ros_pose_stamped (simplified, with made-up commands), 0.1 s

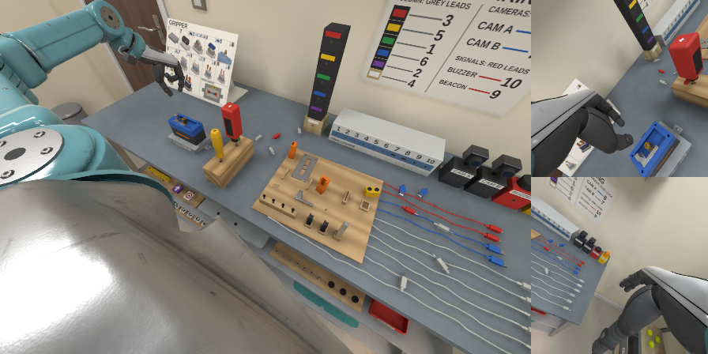R 369 -449 405, 0 0 -100, 100 0 0, 96, tips 15 -12 123, 21 106 124, 4 106 125. L 332 699 222, -1 2 -100, -100 -3 1, 9, tips 16 -29 125, 15 -64 125, 6 -43 74. Base. Head 45 52. Camera 98 53 568, 43 43 -79, 71 -71 0
right_pose: {position: {x: 0.3691, y: -0.4485, z: 0.4049}, orientation: {x: 0.707, y: 0.707, z: 0.000, w: 0.000}}
right_gripper: {position: 0.0960}
right_thumb: {thumb_x: 0.0150, thumb_y: -0.0120, thumb_z: 0.1231}
right_index: {index_x: 0.0212, index_y: 0.1056, index_z: 0.1242}
right_middle: {middle_x: 0.0040, middle_y: 0.1063, middle_z: 0.1253}
left_pose: {position: {x: 0.3320, y: 0.6995, z: 0.2221}, orientation: {x: -0.717, y: 0.697, z: 0.012, w: 0.004}}
left_gripper: {position: 0.0095}
left_thumb: {thumb_x: 0.0157, thumb_y: -0.0293, thumb_z: 0.1247}
left_index: {index_x: 0.0155, index_y: -0.0642, index_z: 0.1254}
left_middle: {middle_x: 0.0060, middle_y: -0.0434, middle_z: 0.0736}
base: {forward: 0.0000, left: 0.0000, turn_left: 0.000}
head: {pan: 0.785, tilt: 0.912}

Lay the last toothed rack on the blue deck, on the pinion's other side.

left_pose: {position: {x: 0.3411, y: 0.6522, z: 0.2468}, orientation: {x: -0.672, y: 0.740, z: 0.007, w: 0.000}}
left_gripper: {position: 0.0089}
left_thumb: {thumb_x: 0.0157, thumb_y: -0.0292, thumb_z: 0.1247}
left_index: {index_x: 0.0157, index_y: -0.0644, index_z: 0.1253}
left_middle: {middle_x: 0.0058, middle_y: -0.0437, middle_z: 0.0738}
